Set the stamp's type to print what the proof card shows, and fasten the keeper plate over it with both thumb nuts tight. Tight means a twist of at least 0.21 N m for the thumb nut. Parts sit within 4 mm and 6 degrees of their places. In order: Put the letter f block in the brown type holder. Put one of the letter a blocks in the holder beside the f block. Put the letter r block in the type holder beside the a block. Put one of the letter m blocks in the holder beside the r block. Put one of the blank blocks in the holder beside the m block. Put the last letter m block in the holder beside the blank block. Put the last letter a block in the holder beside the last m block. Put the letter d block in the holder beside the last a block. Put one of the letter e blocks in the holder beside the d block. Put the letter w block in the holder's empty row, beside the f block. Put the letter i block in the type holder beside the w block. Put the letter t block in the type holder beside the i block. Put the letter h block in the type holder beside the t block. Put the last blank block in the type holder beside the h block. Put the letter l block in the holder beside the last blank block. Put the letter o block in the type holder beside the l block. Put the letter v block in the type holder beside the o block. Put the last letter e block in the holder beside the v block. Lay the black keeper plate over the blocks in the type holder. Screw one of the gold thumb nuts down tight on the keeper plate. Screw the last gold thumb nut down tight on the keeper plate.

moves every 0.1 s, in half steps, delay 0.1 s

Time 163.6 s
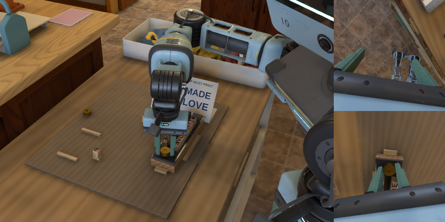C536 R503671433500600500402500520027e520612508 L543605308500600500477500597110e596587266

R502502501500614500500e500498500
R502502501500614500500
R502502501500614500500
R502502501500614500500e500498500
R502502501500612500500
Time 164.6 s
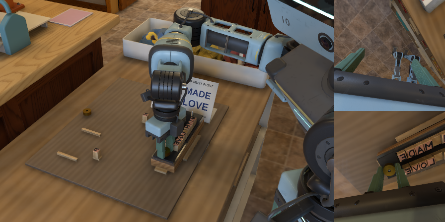C536 R503671433500600500569500572027e520611508 L543605308500600500477500597110e596587266

R501500498500588500500
R500500500500560500515
R500500500500532500507
hold
R500500500
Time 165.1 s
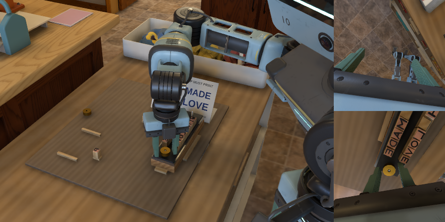C536 R503671433500600500598500521034e520611508 L543605308500600500477500597110e596587266

hold
hold
R500484500500480500500
R500470500500456500500
R500476500500426500500
R498494499500400500500e500496500
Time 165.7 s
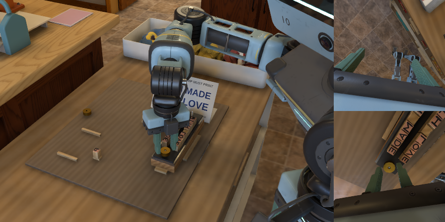C536 R503667433500600500586500551034e520610508 L543605308500600500477500597110e596587266

R498502499500390500500
R500500500500388500500
R502500501500388500500
R500500500500386500500e500500500
R500500500500386500500
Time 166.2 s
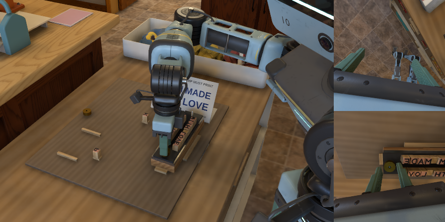C536 R503667433500600500509500600034e520611508 L543605308500600500477500597110e596587266

R500500500500388500500
R499502502500388500500e501500502
R499500502500386500500
R500498500500388500500
R500500500500388500500e500502500
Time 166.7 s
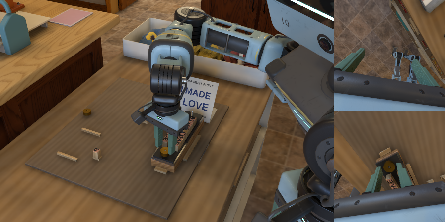C536 R503667433500600500412500547034e520611508 L543605308500600500477500597110e596587266

R498500499500388500500
R498500499500388500500
R500500500500386500500e500500500
R500500500500386500500
R500500500500388500500
